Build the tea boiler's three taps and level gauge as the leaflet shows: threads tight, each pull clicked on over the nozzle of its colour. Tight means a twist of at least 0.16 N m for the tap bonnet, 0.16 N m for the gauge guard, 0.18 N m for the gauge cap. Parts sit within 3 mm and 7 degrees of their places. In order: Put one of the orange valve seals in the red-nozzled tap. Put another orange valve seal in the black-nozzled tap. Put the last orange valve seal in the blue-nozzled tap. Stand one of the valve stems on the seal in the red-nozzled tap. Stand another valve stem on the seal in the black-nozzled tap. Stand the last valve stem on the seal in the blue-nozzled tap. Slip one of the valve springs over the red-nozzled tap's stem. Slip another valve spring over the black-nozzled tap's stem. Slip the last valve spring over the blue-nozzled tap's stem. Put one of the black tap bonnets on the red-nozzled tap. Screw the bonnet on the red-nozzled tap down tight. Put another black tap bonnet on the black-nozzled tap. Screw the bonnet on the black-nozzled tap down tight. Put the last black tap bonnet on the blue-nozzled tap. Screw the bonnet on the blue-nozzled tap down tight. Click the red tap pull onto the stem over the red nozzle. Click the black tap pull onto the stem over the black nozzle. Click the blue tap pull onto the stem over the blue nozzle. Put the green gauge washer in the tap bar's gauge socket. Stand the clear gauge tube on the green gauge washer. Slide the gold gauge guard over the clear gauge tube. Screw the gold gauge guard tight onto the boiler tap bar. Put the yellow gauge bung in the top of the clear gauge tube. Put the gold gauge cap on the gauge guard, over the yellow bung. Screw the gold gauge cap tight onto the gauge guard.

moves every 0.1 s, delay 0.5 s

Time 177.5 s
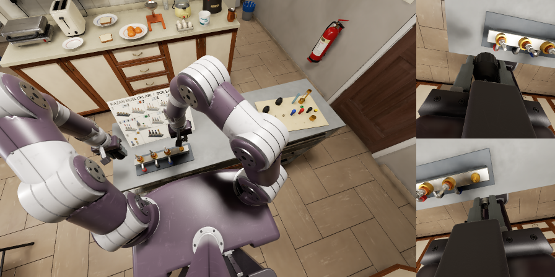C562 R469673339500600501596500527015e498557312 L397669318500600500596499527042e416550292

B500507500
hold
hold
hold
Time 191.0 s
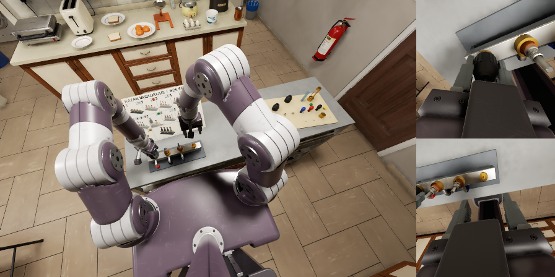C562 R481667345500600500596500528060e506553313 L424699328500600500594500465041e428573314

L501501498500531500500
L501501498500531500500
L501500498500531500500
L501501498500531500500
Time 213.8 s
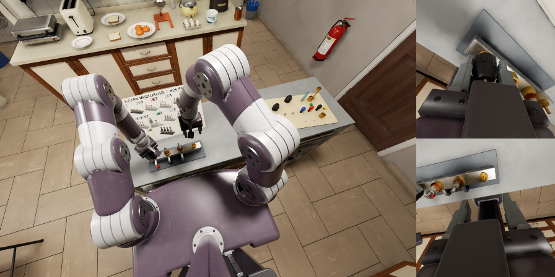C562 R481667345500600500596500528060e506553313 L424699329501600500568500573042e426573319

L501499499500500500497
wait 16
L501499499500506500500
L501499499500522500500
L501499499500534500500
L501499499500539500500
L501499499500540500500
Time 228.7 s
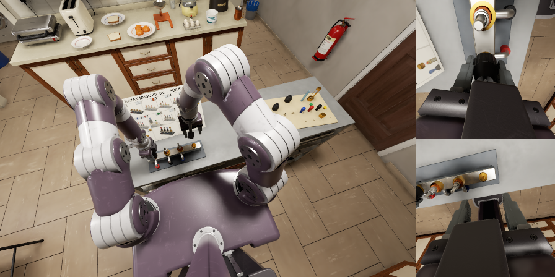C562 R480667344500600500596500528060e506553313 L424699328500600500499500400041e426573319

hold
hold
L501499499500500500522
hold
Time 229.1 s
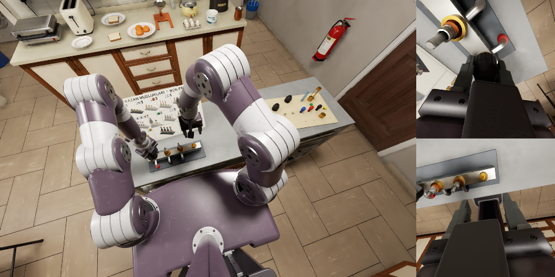C562 R481667345500600500596500528060e506553313 L424699329500600500443500418041e427573320

hold
hold
hold
hold
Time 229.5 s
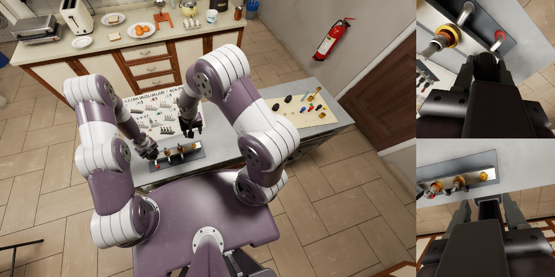C562 R481667345500600500596500528060e506553313 L424700328500600500431500428041e426573320

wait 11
L500500498500495500500
L500500498500483500500
L501499499500473500500
L501499499500470500500
L500500499500470500500
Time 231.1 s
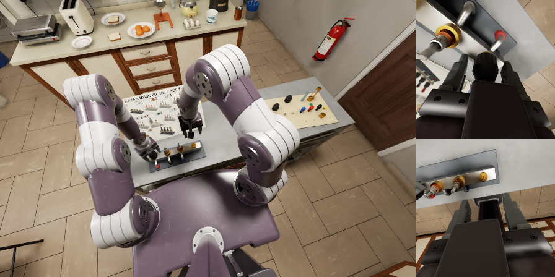C562 R481667345500600500596500528060e506553313 L424699328500600500431500428063e427573320

L500500499500470500500
L501499498500470500500
L501499498500470500500
L501499499500470500500
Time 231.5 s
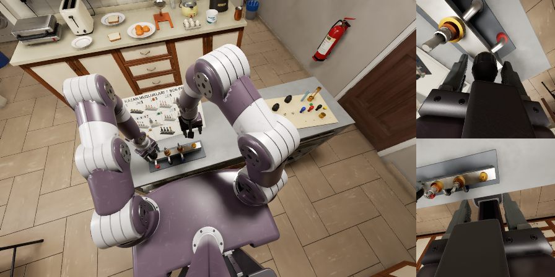C562 R481667345500600500596500528060e506553313 L424699328500600500449500414063e426573320

L501500499500470500500
L501500498500470500500
L501499498500470500500
L500499499500470500500
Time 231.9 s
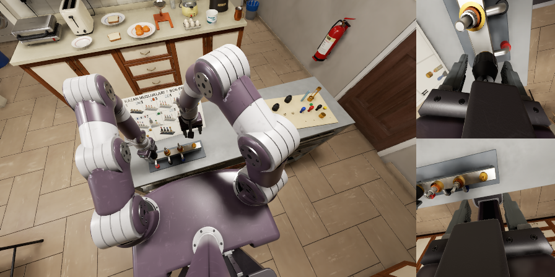C562 R481667345500600500596500528060e506553313 L424700328500600500493500400063e426573320

L501500499500471500500
L501500499500471500500
L501499499500470500500
L500499498500470500500
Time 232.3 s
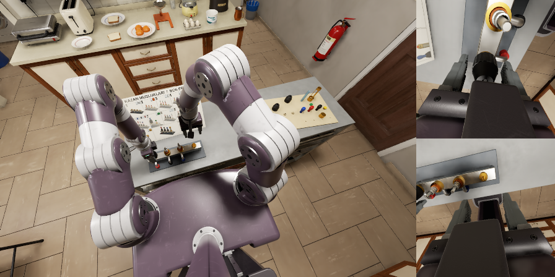C562 R481667345500600500596500528060e506553313 L424700328500600500539500408063e426573320

L501499498500470500500
L501499499500470499500
L501499500500470499500
L500499499500470500500
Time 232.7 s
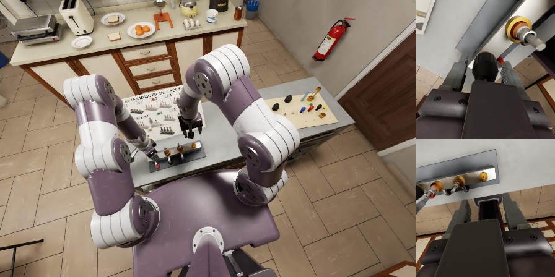C562 R481667345500600500596500528060e506553313 L424700329500600500576500435063e426573320

L500500499500470500500
L501499499500471500500
L501499499500471500500
L501499500501470500500
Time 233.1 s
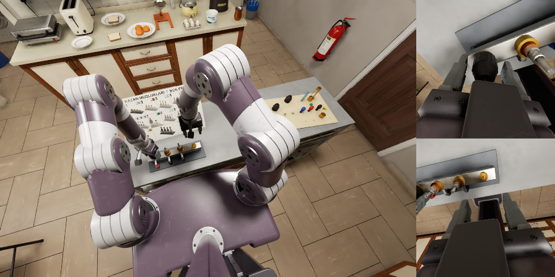C562 R481667345500600500596500528060e506553313 L424699328500600500597500476063e426573320

L500499500501470500500
L500499500500470499500
L501499499500475499500
L501499499500487500500
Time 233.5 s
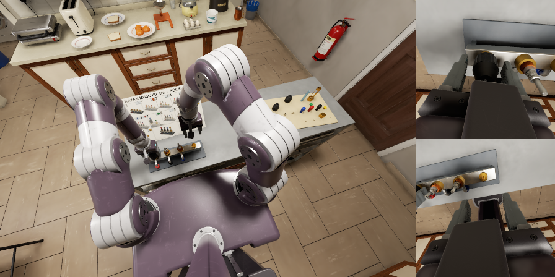C562 R481667345500600500596500528060e506553313 L424700328500600500597500522063e426573320

hold
hold
hold
L501500498
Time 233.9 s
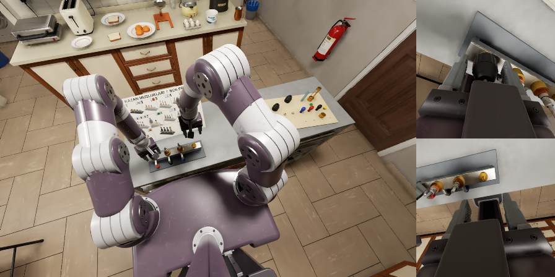C562 R481667345500600500596500528060e506553313 L424700329500600500577500564063e426573319

hold
L501499499
hold
hold
L501500499500500500497
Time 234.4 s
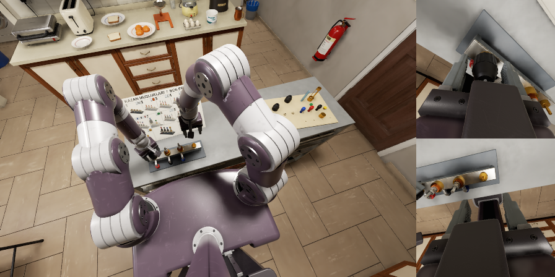C562 R481667345500600500596500528060e506553313 L424699329500600500569500572063e426573319

hold
L500499498500500500497
L500499498
L501499499501500500497
hold
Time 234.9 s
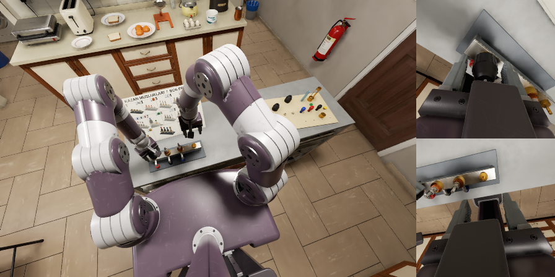C562 R481667345500600500596500528060e506553313 L424699329500600500569500572063e426573319

L501499498500500500497
L501500498
L501500499500500500497
hold
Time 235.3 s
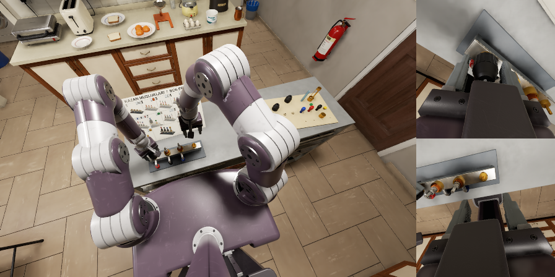C562 R481667345500600500596500528060e506553313 L424699328500600500569500572057e426573319

L500499498500500500497
hold
L501499499500500500497
hold
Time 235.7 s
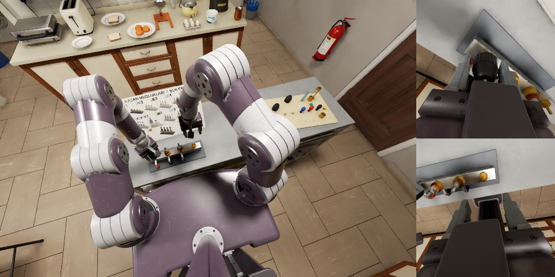C562 R481667345500600500596500528060e506553313 L424699329500600500569500572051e426573319

L501500499500500500497
hold
L500500499501500501497
hold
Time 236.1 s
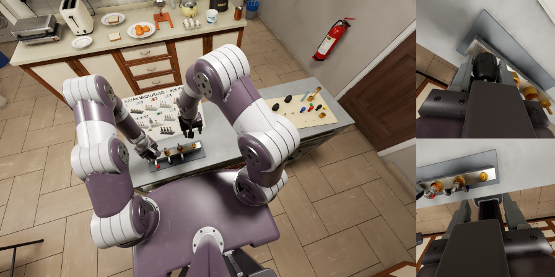C562 R481667345500600500596500528060e506553313 L424699328500600500569500572045e426573319

L501499499500500500500
hold
hold
hold
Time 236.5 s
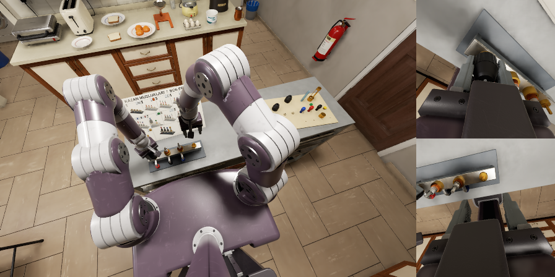C562 R481667345500600500596500528060e506553313 L424699329500600500569500572041e426573319

hold
hold
hold
hold
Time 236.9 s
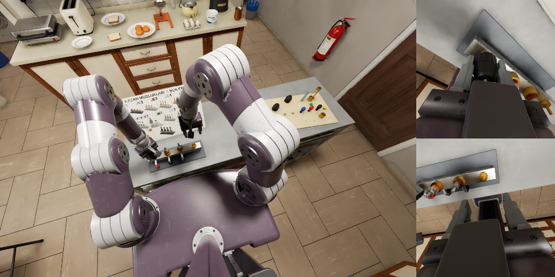C562 R481667345500600500596500528060e506553313 L424699328500600500569500572041e427573319

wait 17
L501499499500500500522
hold
hold
hold
hold
hold
hold
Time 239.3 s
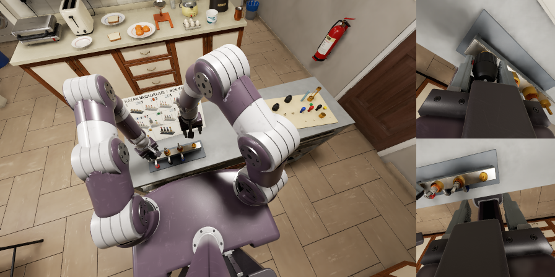C562 R481667345500600500596500528060e506553313 L424699329500600500569500572062e427573319

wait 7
L501500499500496500500
L501500499500486500500
L500499498500477500500
L500499499500474500500
L500499499500474500500
L501499499500474500500
L501499499500474500500
